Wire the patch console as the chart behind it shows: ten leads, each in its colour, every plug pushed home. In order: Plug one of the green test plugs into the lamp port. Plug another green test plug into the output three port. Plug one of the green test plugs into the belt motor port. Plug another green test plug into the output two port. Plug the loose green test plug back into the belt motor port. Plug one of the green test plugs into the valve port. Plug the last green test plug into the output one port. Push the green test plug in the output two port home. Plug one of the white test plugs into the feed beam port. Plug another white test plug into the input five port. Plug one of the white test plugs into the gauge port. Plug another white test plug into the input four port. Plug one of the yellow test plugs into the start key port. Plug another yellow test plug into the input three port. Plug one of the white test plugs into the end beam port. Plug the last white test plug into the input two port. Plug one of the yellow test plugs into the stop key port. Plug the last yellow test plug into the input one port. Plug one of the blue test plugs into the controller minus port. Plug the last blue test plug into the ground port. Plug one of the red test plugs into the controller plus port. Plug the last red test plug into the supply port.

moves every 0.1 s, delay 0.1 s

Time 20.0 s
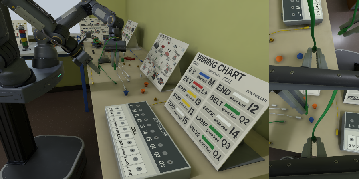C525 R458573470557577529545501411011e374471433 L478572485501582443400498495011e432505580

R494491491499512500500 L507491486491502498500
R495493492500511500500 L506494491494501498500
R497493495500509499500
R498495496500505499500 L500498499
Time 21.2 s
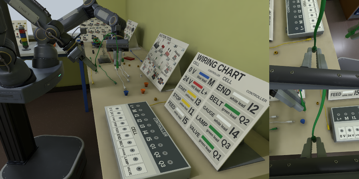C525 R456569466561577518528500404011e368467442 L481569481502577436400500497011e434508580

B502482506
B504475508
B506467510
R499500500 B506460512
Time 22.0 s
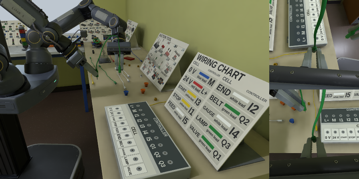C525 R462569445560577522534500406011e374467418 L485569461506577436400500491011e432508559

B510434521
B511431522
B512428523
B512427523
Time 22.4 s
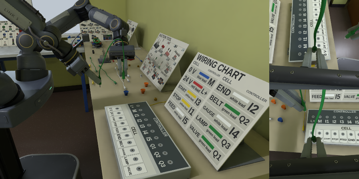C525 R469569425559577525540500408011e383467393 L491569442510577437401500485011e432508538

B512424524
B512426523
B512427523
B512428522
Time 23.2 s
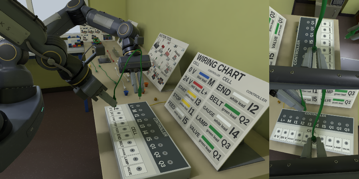C525 R489569379555577533552500415011e410467334 L509570400518577439404500471011e438508484

B509447517
B508451516
B507458513
B505465510
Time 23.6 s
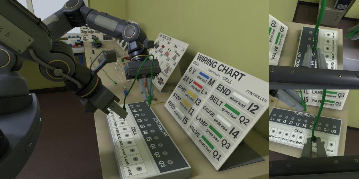C525 R497569365553577536556500417011e420467316 L516570387521577439406500467011e441508467

B504472509
B503480507
B502487504
hold
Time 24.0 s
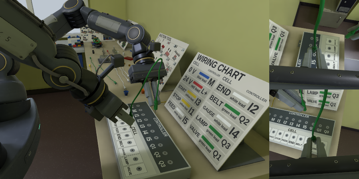C525 R501569360552577537557500418011e424467309 L519570381522577440406500465011e443508460

hold
hold
hold
hold
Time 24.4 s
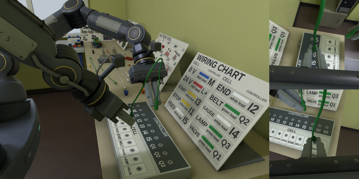C525 R501569359553577537557500418011e424467308 L519569381522577440406500465011e443508460

hold
R499503501 L500501498
R499508501 L501504496
R499515501500501500500 L503509491500501500500
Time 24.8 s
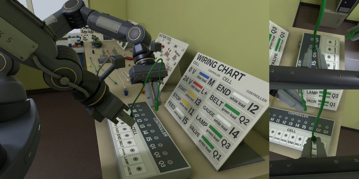C525 R501571360552577537557500418011e426467309 L520570380522577440406500465011e444509459

R500522502 L504513487
R501528504501501500500 L507516483500501500500
R502531503501502500500 L509517482500501499500
R502532503 L510519481500501499500
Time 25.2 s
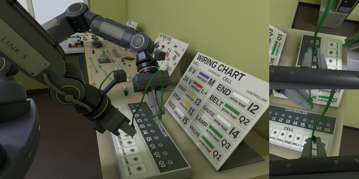C525 R502582361553577536555501417011e438471313 L523577374521577439406500467011e449514454

R503529503 L509520482500501499500
R502525503500501500500 L508521481500502500500
R501520502 L507521481
R500516502 L506519482
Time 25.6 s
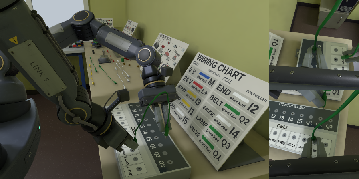C525 R503593362554577535554501416011e449476319 L527586366520577439405500469011e455520448

R500511501 L506517485500501499500
R499506500 L504516489
R499503500 L502515494
L500512497
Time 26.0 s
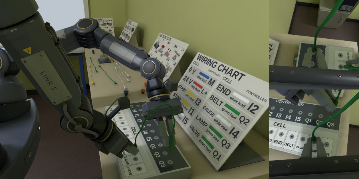C525 R503597362554577536554501416011e453478320 L529593361520577439405500470011e458526443

L499509499
L498506500
L498504500
L499502500
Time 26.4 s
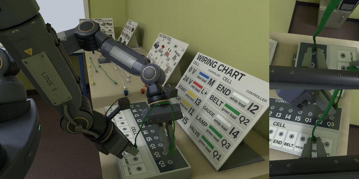C525 R503597362554577535554501416011e453478320 L529596361520577439405500470011e459527443

hold
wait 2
R499500500 L499499501
R499501500500500499500 L499500501
R499502501 L499502501499500500500
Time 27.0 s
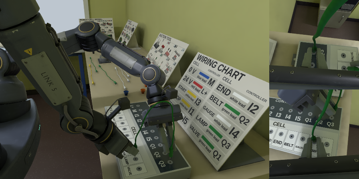C525 R503597362554577535554501416011e453479320 L529597361520577439405500470011e459528443

R499503501500500499500 L499504500
R500503501500500498500 L499504500
R500502500 L500503500500500501500
R499502500 L500502500
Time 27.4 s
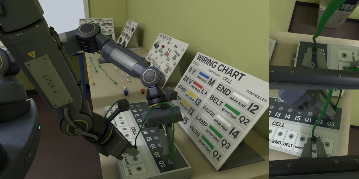C525 R503598362555575536554500416011e455480322 L529598361519576438405500470011e459530443

L499501500
R499500501501500499500
hold
R499500500500500500500
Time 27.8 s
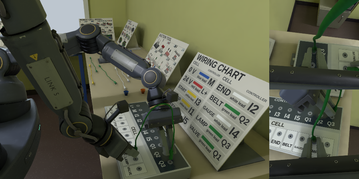C525 R503599362556575536554500416011e456481322 L529599361519576438405499470011e459530443

hold
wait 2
R499500500 L499500500
R499501501 L499501499
R499502501 L499502499
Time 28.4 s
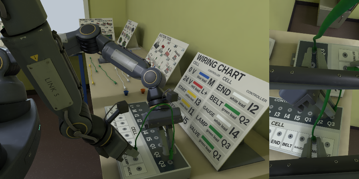C525 R503599362556575536554500416011e456481322 L529599361519576438405499470011e459530443

R499503501 L499503499
R499504500 L499503500
R499504500 L499504500
R499505500 L499505499
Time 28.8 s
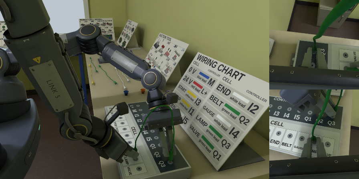C525 R503600362556575536554500416011e458482322 L529600361519576438405499470011e459531442

R499506500 L499506499
R499505500 L499505499
R499505501 L499505499
R499506501 L499506499500500500500
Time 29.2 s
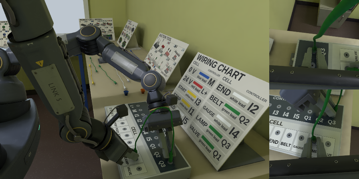C525 R503602362556574536554500416011e459483323 L529602361519576438405499470011e460532442

hold
hold
hold
hold
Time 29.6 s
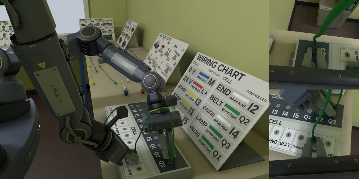C525 R503603362556574536554499416011e460483323 L529602361519576438405499470011e460532443

L499503499
R499503501 L500504499
R499504501 L500506499
R499505500 L499507500
R499505500
R499506500 L499507500
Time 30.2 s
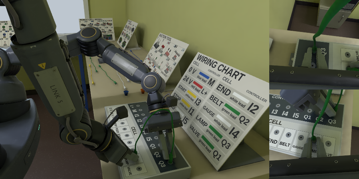C525 R503603362557574536554499416011e460484324 L529603360519576437405499470011e460533442

hold
hold
R499505500 L500506500
R499503500 L500505499
R499501500 L500503499
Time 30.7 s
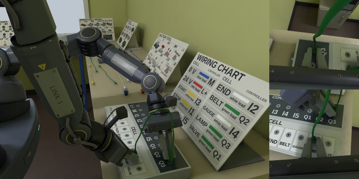C525 R503603362557574536554500416011e460484323 L529603361519575437405499470011e460533443

R499499500 L500500499
R499498500 L500499500
R499497500 L499498500
hold
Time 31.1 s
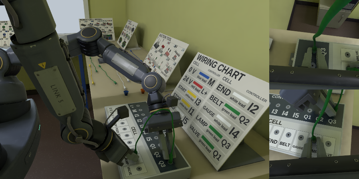C525 R503603362555575536554500416011e460483323 L529603360518576438405499470011e460533442

hold
L499497500
hold
L499496500
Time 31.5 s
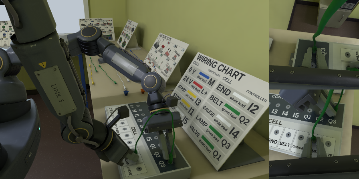C525 R503603362555575536554500416011e459483323 L529603360519576438405499470011e460532442

hold
hold
R499497500500500499514 L499496500499500499514
R499497500500500499511 L499496500499500499511
hold
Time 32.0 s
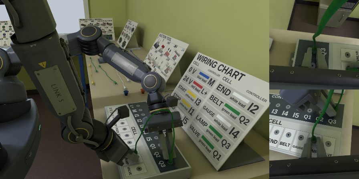C525 R503603362555575536555500416011e459483323 L529603360519576438405499470011e460531442

hold
hold
hold
hold
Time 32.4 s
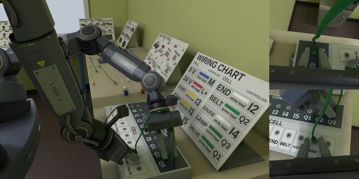C525 R503602362556575536554500416025e459483323 L529602360519576438405500470022e460531442

R498500500500500500507
hold
hold
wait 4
R498498499 L498498502
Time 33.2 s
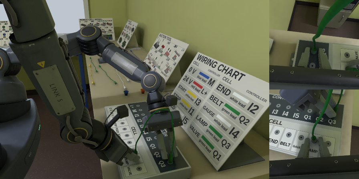C525 R503602362556575536554500416022e459483323 L529602360519576438405500470022e460532442

R495497498 L497497505
R491496496 L496495510
R488494494 L495493513
R486491493 L494489516
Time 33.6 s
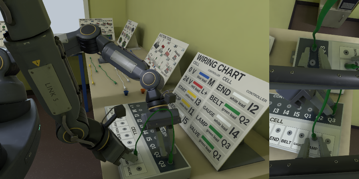C525 R500601361556575536554500416022e457481321 L528600364519576438405500470022e458530446

R485489492500500500504 L493485520500500500504
R484485492 L492481522
R483480491 L492478524
R483475491 L492475524
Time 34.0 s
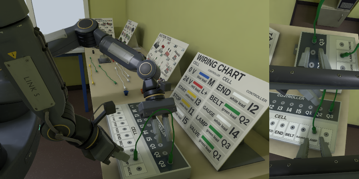C525 R494595357556575536554500416026e449476316 L525593373519576438405500470023e454524453

R484472491 L492474524
R486472491 L492476522
R487475491 L493478519e489492515
R490482494 L495485514
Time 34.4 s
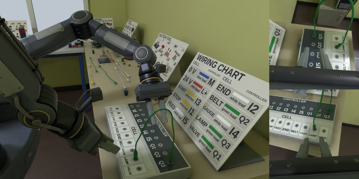C525 R488584353556575536555500416026e432469308 L522583382519576438405500470026e448518460

R494488497 L496490509
hold
hold
hold
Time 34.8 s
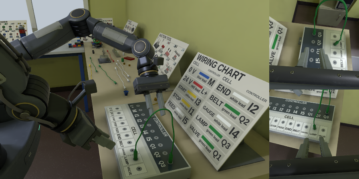C525 R487581352556575536554500416026e427468305 L522581384519576438405500470026e447517462

R499499500
L499499500
B500503500
B500509500
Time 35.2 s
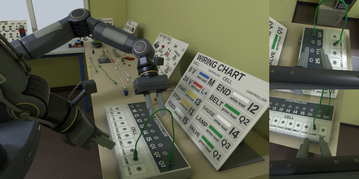C525 R487581352556575536554500416026e427468305 L522581384519576438405499470026e447517462

B499517500
B499524500
B499531501
B499536501
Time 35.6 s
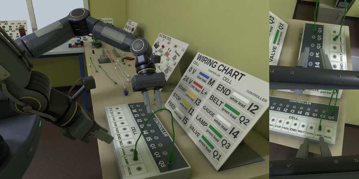C525 R484581361556575536555500416026e424468314 L519581393519576438405500470026e444517471

B499543501
B498549500
B498555501
B498558501
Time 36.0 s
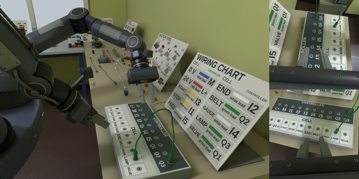C525 R480581378556575536555500416026e420468328 L514581409519576438405499470026e440517485

B498562501
B498567501
B497570501
B497572501
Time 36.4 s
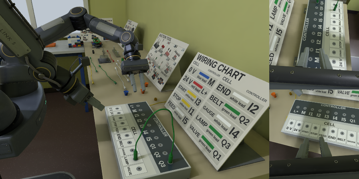C525 R472581404555575536555500416026e413468353 L506581435520576438405499469026e432517509

B497576501
B498576501
B498576501
B497577501
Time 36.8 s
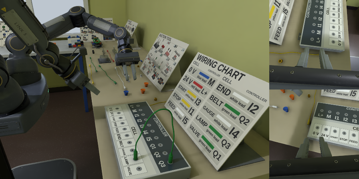C525 R462581437555575536555500417026e402468390 L496581469520576438405499469026e420517547

B497575501
B497573501
B498571501
B498569501
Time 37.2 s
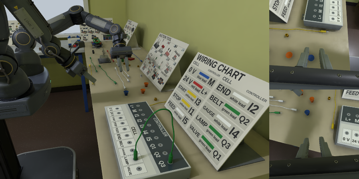C525 R452581467555575536555500417026e393468419 L487581499520576438405499469026e411517576

B498567501
B498563501
B498558501
B498552501
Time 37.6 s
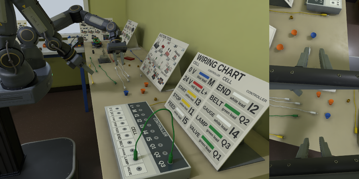C525 R445581490555575537556500417026e387468439 L480581522520576438405499469026e405517596

B498547501
B498542501
B499536500
B499530500
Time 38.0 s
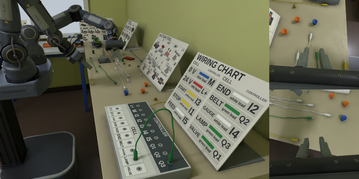C525 R440581508555575537556500417026e381468458 L474581540520576438405499468026e398517615

B499523500
B499515501
B500508500
hold
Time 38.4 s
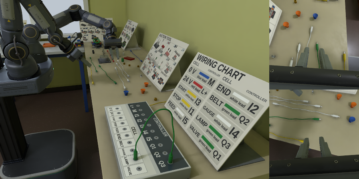C525 R437581517555575537556500417026e378468468 L471581549520576438405499468026e395517625

hold
hold
hold
hold
L497499504501500500500
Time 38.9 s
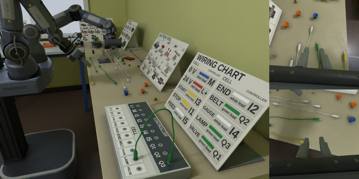C525 R437581517555575537556500417026e378468468 L471581549520576438405499468026e395517625

L494499509502500501500
L489499518505499502500
L485500526507499502500
R500500501499499500500 L481501533508499503500
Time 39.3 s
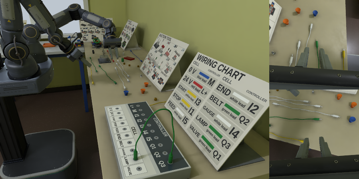C525 R437581517555575537556500417026e378468468 L468581554519579442405499467026e391513628

R501501502497498501500 L480502537509498504500
R503503503493496502500 L478503540510498504500
R505504503490494502500 L477503540511499504500
R507506505488492503500 L477503538511499504500
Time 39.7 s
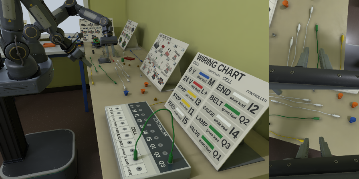C525 R438582517552578534559495420026e379468473 L460582569516587453406499465026e383506631

R508507506487491504500 L477502537510499504500
R508508506486491504500 L478502538510498504500
R508507506486491504500 L478502540511498504500
R508507505486491504500 L479501539511499504500
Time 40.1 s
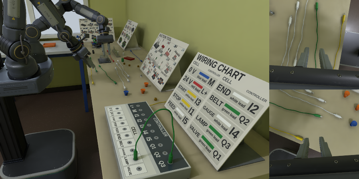C525 R442585520544587524570484430026e381467489 L451583585512594467407499463026e376499633

R508507504486491504500 L480501538510499504500e485491504
R508507504486491504500 L481501537510498504500
R508507505486491504500 L479501537510498504500
R508507505486491504500 L478499537511499504500
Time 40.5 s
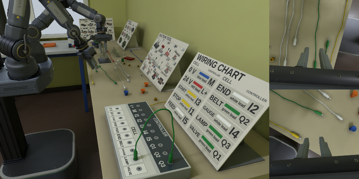C525 R445588522537592513578477442026e382469500 L444584599508598479408499461026e371496634

R509507505486491504500 L478499537510499504500
R510507505486491504500 L480498534509499504500
R509506505486491504500 L483499530508498503500
R509506505486491504500 L488500521506499502500
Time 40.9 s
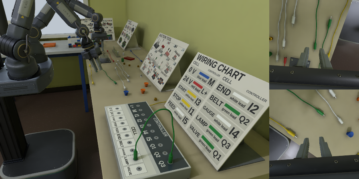C525 R449591524531595498586471458026e384473514 L435584614503600493409500459026e365491634

R509506505486490504500 L492500513504499502500
R510507504486490504500 L496499506502500501500
R510506503486491504500
R510505503486491504500
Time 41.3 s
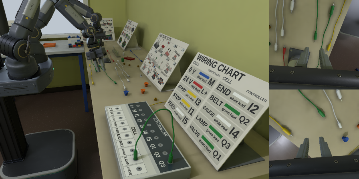C525 R454595527526595481593470479026e387481528 L431584621500600499409500458026e362490634

R510505504486491504500
R510505504486491504500
R510504504486491503500
R510504504486490503500
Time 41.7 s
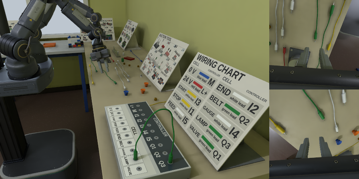C525 R458597529524590465596473497026e390490537 L431584621500600499409500458026e363490634

R510504505486491504500
R510505504486491504500e506524520
R511506504486491504500 L500500499
R510505504487491504500
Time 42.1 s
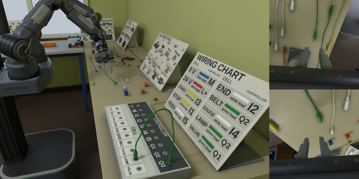C525 R463599531525583450597480515026e392499545 L431584621500600499409500458026e363490634

R509504504486490504500
R509503504486491504500
R509504505486491504500
R509504505488492503500
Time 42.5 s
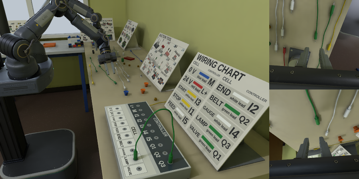C525 R467601533528573437595491531026e394509550 L432584621500600499409500458026e363490634

R508503504490493503500
R506501502492494502500
R504501501495496501500
hold
